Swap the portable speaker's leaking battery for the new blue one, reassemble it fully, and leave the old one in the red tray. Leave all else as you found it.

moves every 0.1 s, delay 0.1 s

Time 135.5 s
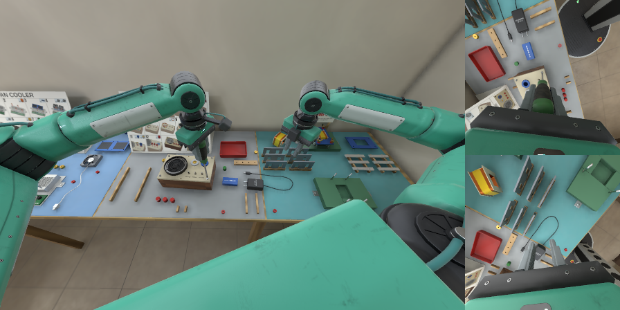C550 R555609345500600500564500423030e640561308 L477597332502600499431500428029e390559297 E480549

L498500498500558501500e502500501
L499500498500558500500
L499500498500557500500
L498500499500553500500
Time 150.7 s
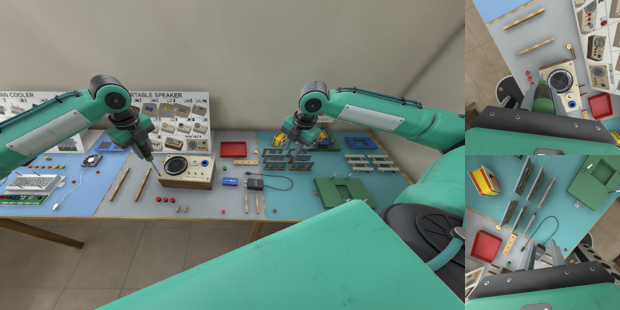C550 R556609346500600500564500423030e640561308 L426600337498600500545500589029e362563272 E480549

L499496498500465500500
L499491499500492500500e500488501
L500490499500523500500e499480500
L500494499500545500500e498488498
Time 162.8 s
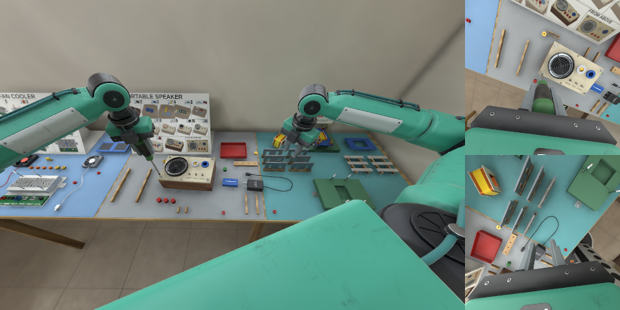C550 R556611346500600500564500423030e640562308 L427599338500600502600500510029e361559272 E480549

L500499499499558500500e501499501
L501499498499558500500
L501499497500558500500
L500500497500558500500
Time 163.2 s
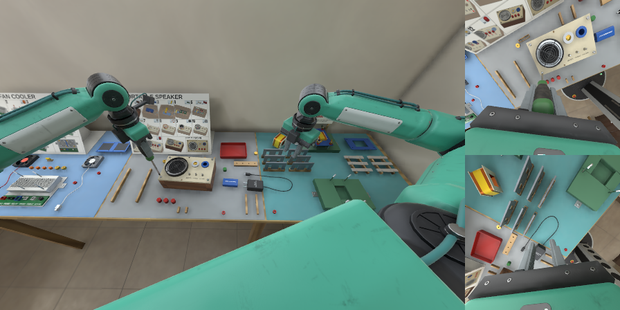C550 R556611346500600500564500423030e641562308 L428599338502600501572500431029e361560272 E480549

L499499497500558500500
L500499497500558500500e500499501
Re499502502 L500499497500558500500
L499498498500557500500
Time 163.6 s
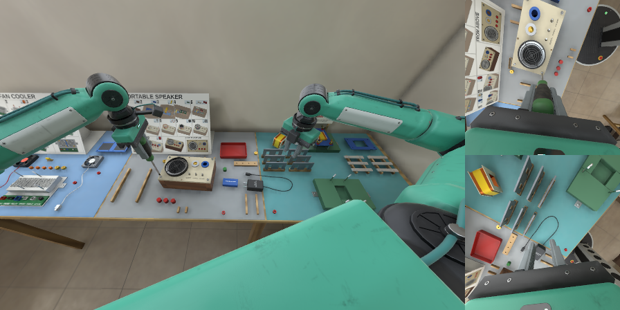C550 R556610346500600500564500423030e641562308 L428598337502600500494500400029e361559272 E480549

L498498498500557500500
L498502497500557500500
L498500498500558500500
L498500498500557500500
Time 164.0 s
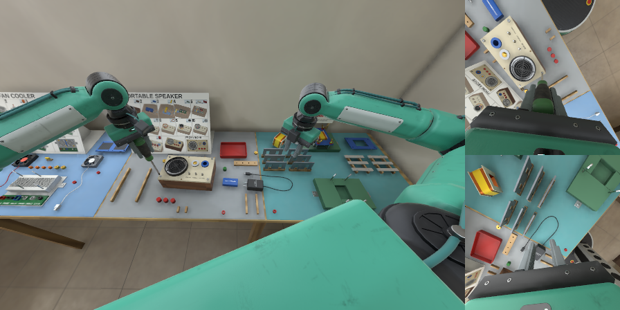C550 R556610346500600500564500423030e641561308 L427599337502600499421500439029e361560272 E480549

L499500498500553500500
L499500498500534500500
hold
hold
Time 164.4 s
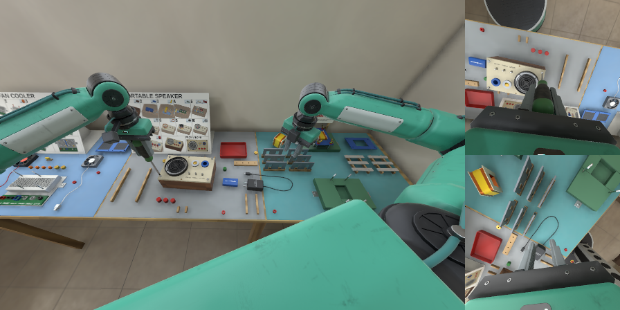C550 R556610346500600500564500423030e640561308 L427599336500600498400500508029e361561272 E480549

L500499499500500500500
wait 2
L500500499
L500502498
L500505498
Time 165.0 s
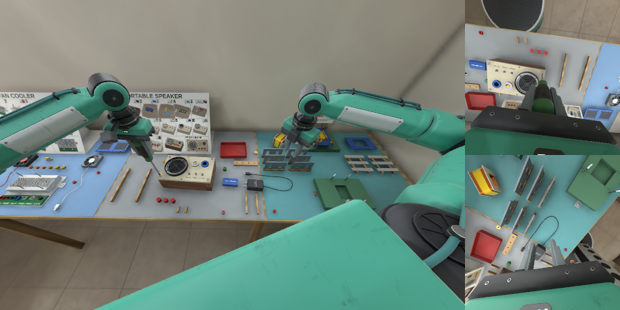C550 R556610346500600500564500423030e641561308 L427599336500600498400500508029e361561272 E480549

L499507498500496500500e500500500
L500505499500476500500
L501502499500455500500
L501502499500444499500
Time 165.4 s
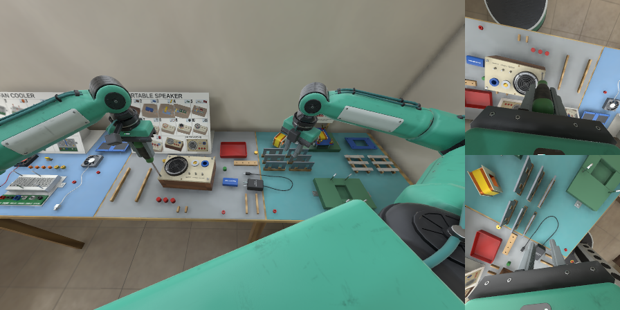C550 R556610346500600500564500423030e640561308 L427601337500600498400500493029e361560272 E480549

L501502499500442499500e499501499
Re498500502 L501502499500441499500
L501502499500441499500
L501502500500442499500
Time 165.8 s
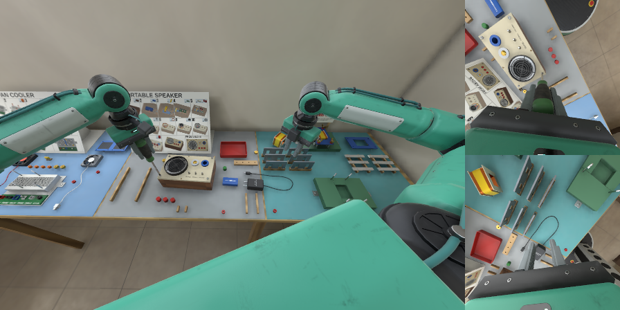C550 R556610346500600500564500423030e640561308 L428600337501600499439500421029e361560272 E480549

L500502500500442499500
L500502500500442499500
L500502500501441499500
L500502500501441499500e500503500
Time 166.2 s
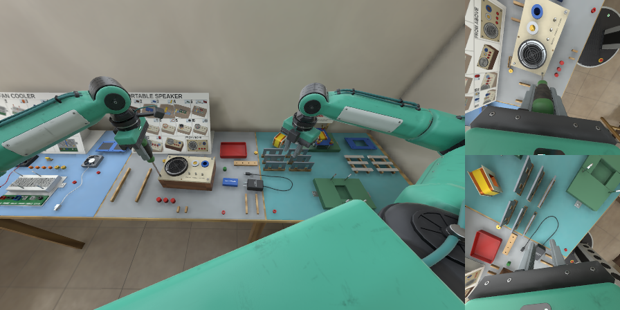C550 R556610346500600500564500423030e640562308 L428601337502600500520500402029e361561272 E480549

L499502500501442499500
L499502500501442499500e500501500
L499502500501443499500
L498502500501441499500
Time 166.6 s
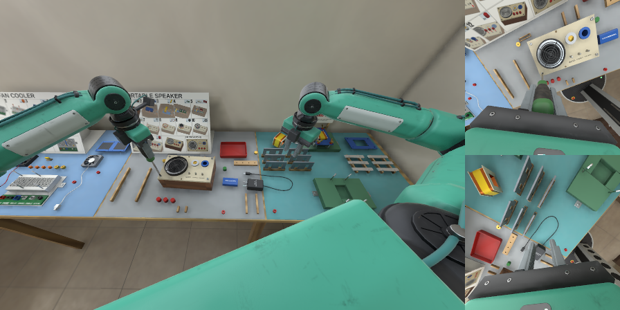C550 R556610346500600500564500423030e640561308 L428601338500600502587501451029e361561272 E480549

L498502499501441499500e500501500
L498502499501442499500
L498502499501442499500
L498502498501442500500e501503501
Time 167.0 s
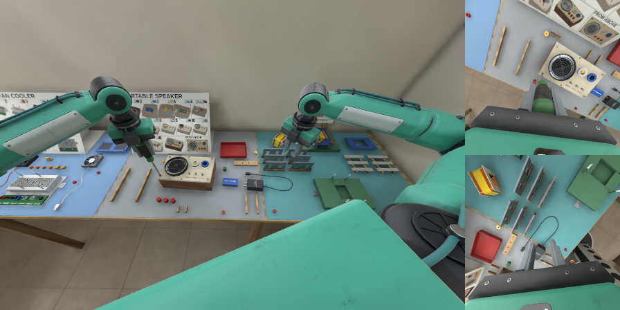C550 R556610346500600500564500423030e640562308 L427601338499600502593500535029e361561272 E480549

L499502498501441500500
L499502498501441500500e501502501
L499501498501446499500
L499496498501467499500
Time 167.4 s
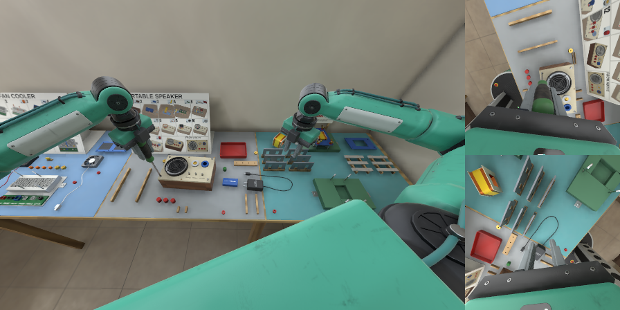C550 R556611346500600500564500423030e640562308 L427601338497600500524501597029e362562273 E480549

L499491499500493500500
L500490499500523500500
L500494499500546500500e499497499
L500498500500555500500e499498499
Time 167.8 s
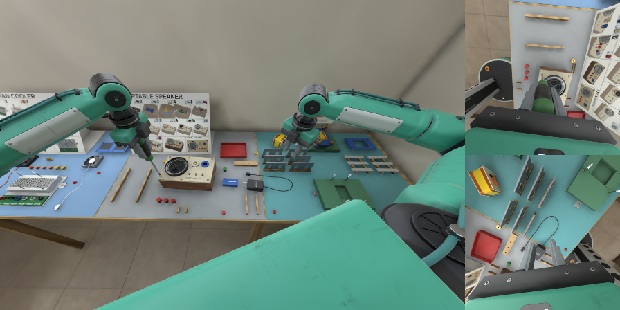C550 R556611345500600500564500423030e641562308 L427599337498600500521500598029e362562272 E480549

L500499500500556500500
L500500500499557500500
L501499499499557500500
L502499499500557500500e500499500
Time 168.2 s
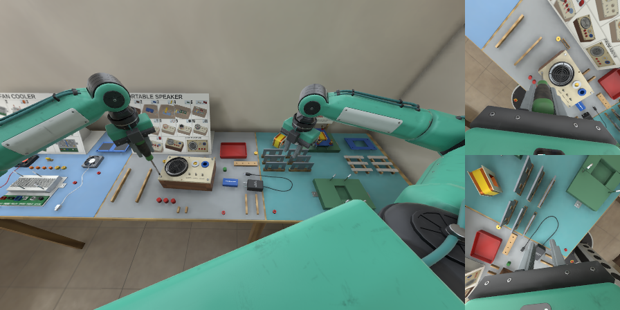C550 R556611346500600500564500423030e641562308 L427599338499600502591500541029e362562272 E480549

L501499498500558500500
L501499498500558500500
L501499498499558500500
L500499498499557500500
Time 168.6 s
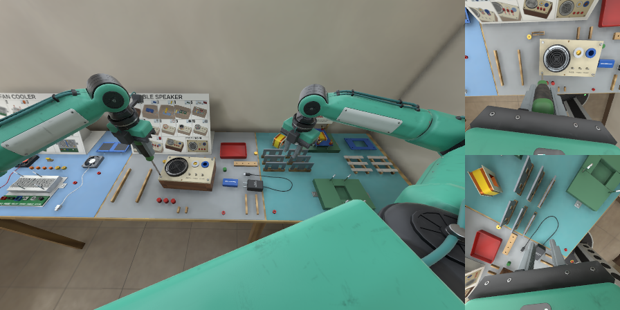C550 R556611346500600500564500423030e640562308 L428599338501600502594500467029e361562272 E480549

L500499497500557500500e500499500
L500499497500558500500
L500499497500557500500
L500499497500557500500
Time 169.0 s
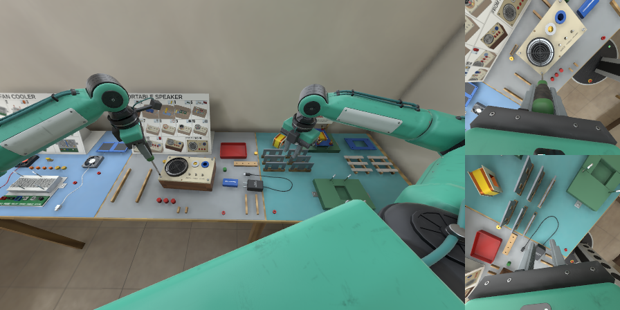C550 R556611346500600500564500423030e641562308 L428599337502600501537500407029e361562272 E480549

L499499497500558500500
L499499498500557500500e501497502
Re499503502 L499499498500558500500
L499499498500558500500
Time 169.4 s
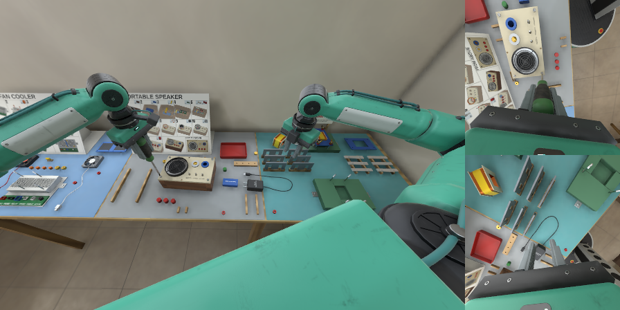C550 R556610346500600500564500423030e641561308 L428598337502600499454500411029e361561272 E480549

L498499498500557500500
L498501497500558500500
L498500498500554500500
L499500499500533500500
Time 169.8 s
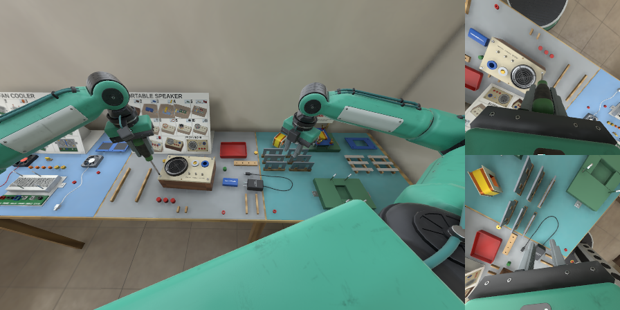C550 R556610346500600500564500423030e641561308 L427598336501600498402500478029e361561272 E480549

L499500499500513500500
hold
hold
L499500498
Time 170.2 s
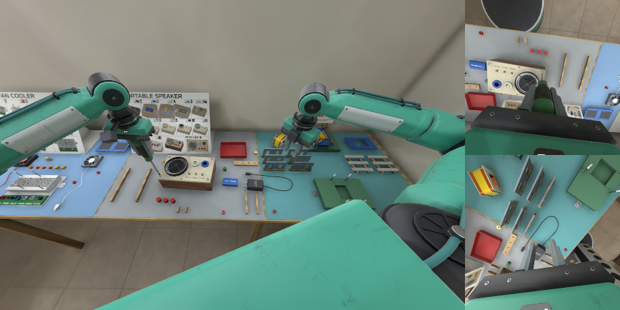C550 R556610346500600500564500423030e641561308 L427599336500600498400500508029e362561272 E480549

L499502498
L500505498
L500507499500496500500
L500504499500476500500
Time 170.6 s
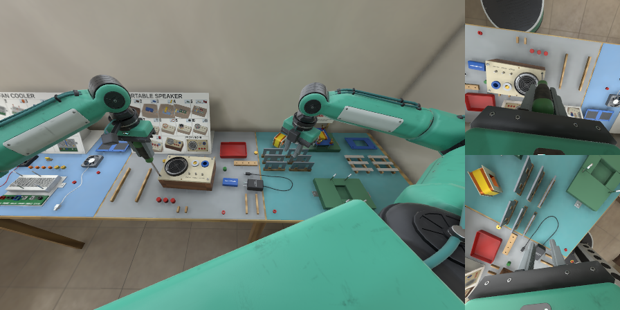C550 R556610346500600500564500423030e641561308 L427601336500600498400500507029e361562272 E480549

L501502498500455500500e500501500
L501502499500445500500
L501502499500441499500
L500502499500440499500e500501500
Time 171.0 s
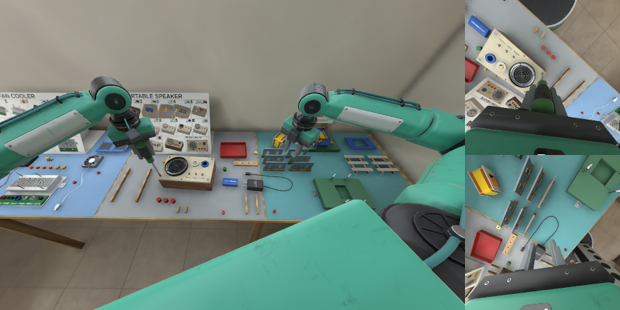C550 R556611346500600500564500423030e640561308 L427601337501600499416500445029e361562272 E480549

L500502499500441499500
L501502500500442499500
L501502500500442500500
L500502500500441499500e501500501
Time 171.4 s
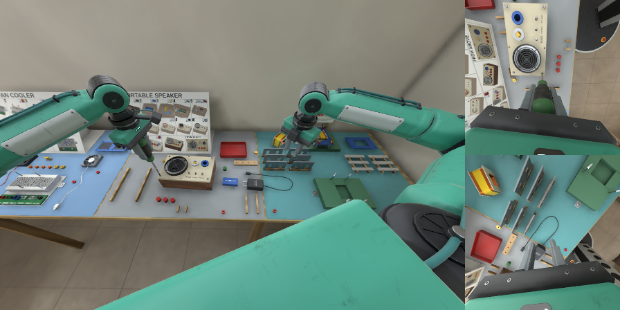C550 R556610346500600500564500423030e640561308 L428600337502600500498500400029e361562272 E480549

L499502500500441499500
L499502500500442499500
L499502500500442499500
L499502500501442499500
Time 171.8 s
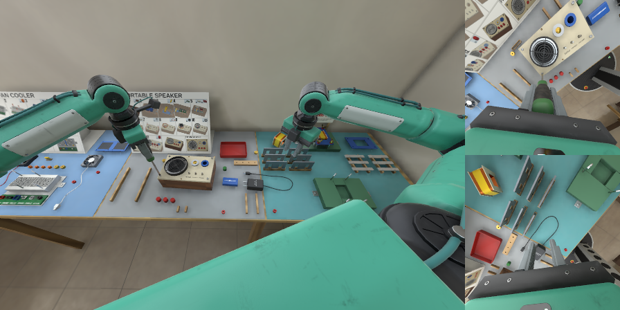C550 R556610346500600500564500423030e640561308 L428600338501600502567500426029e361562272 E480549

L499502499501441500500e501500501
L498502499501441499500
L498502499501441499500
L498502499500441499500
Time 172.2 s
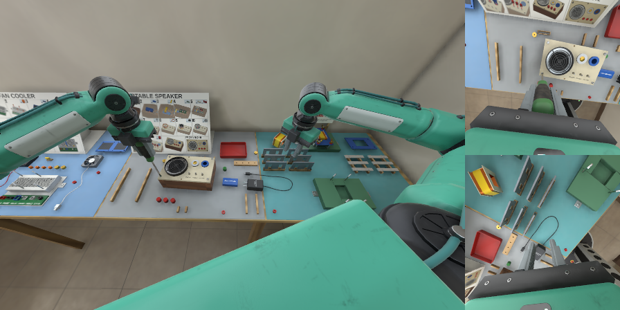C550 R556610346500600500564500423030e640561308 L427601338500600502600500504029e361563272 E480549

L498502499500442500500e501502501
L498502498501442500500
L498502497501442500500
L499502497501442500500e501503501
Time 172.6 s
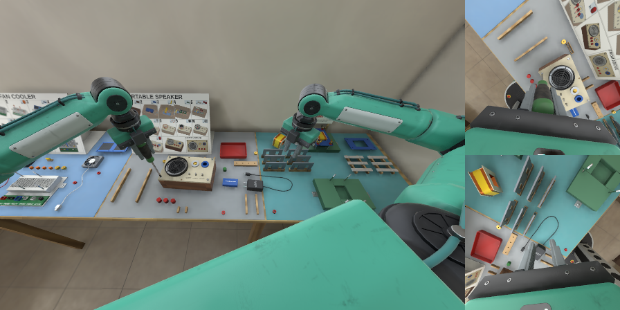C550 R556611346500600500564500423030e640561308 L427601338498600501562500579029e362564272 E480549

L499501498501446500500
L499496498500466500500e499491500
L499491499500492499500e498482499
Re499502502 L499490499500522500500e498483498
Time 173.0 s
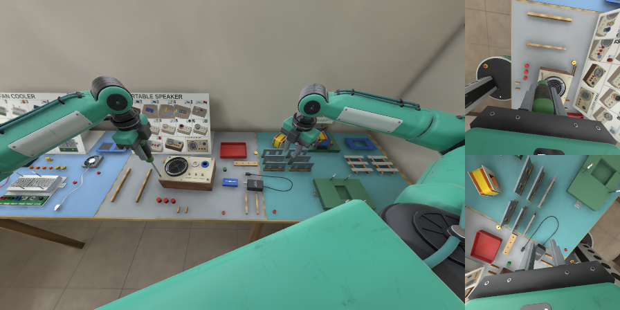C550 R556611346500600500564500423030e641561308 L426601337498600500506500600029e362563272 E480549

L500494499500545500500
L501498499499556500500
L500498500500558500500
L500500500500557500500
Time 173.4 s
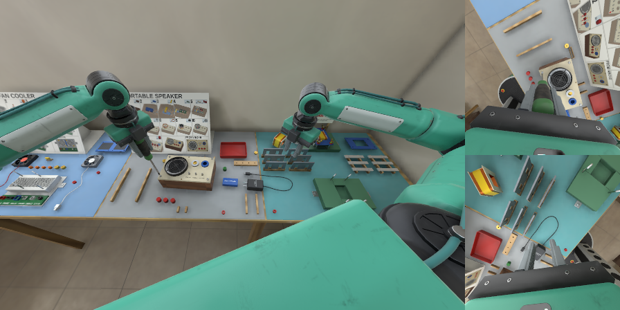C550 R556610346500600500564500423030e640561308 L427598338498600501566500575029e361559272 E480549

L501499499499558500500e500500500
L502499499499557500500
L501499499500557500500
L501500498500557500500
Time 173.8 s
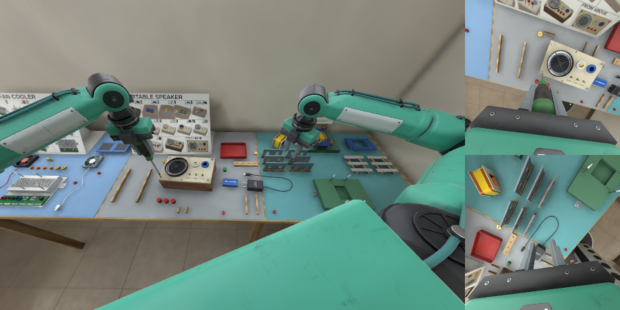C550 R556611346500600500564500423030e640561308 L427599338500600502600500499029e361560272 E480549

L501499498500557500500e500500500
L501499498499558500500
L500499497500557500500
L500499497500557500500
